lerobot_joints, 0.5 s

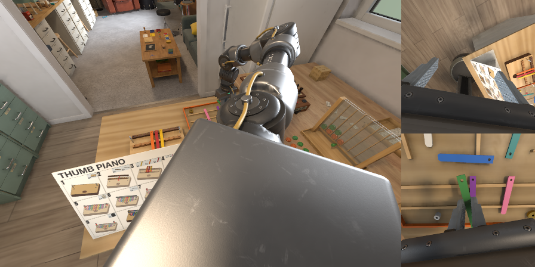R joints 70 96 -103 77 -57 9 112, 234 -754 858, 0 -1 -100, 62 79 0, 13. L joints 128 -11 -143 43 -83 67 129, 624 108 1249, 0 0 -100, 0 -100 0, 110. Torso joints 780. Head -66 52. Camera 81 -69 1469, 25 -56 -79, -91 -41 0
{"right_j1.pos": 69.9, "right_j2.pos": 95.6, "right_j3.pos": -103.2, "right_j4.pos": 77.3, "right_j5.pos": -57.5, "right_j6.pos": 8.6, "right_j7.pos": 112.4, "right_grip.pos": 12, "left_j1.pos": 127.6, "left_j2.pos": -10.9, "left_j3.pos": -142.8, "left_j4.pos": 43.4, "left_j5.pos": -83.3, "left_j6.pos": 67.0, "left_j7.pos": 129.3, "left_grip.pos": 100, "t1.pos": 780.0, "pan.pos": -66.1, "tilt.pos": 51.9}

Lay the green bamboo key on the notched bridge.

{"right_j1.pos": 70.6, "right_j2.pos": 94.2, "right_j3.pos": -97.7, "right_j4.pos": 85.9, "right_j5.pos": -63.0, "right_j6.pos": 3.2, "right_j7.pos": 100.1, "right_grip.pos": 0, "left_j1.pos": 127.6, "left_j2.pos": -10.9, "left_j3.pos": -142.9, "left_j4.pos": 43.3, "left_j5.pos": -83.2, "left_j6.pos": 67.1, "left_j7.pos": 129.3, "left_grip.pos": 100, "t1.pos": 780.0, "pan.pos": -65.9, "tilt.pos": 51.9}
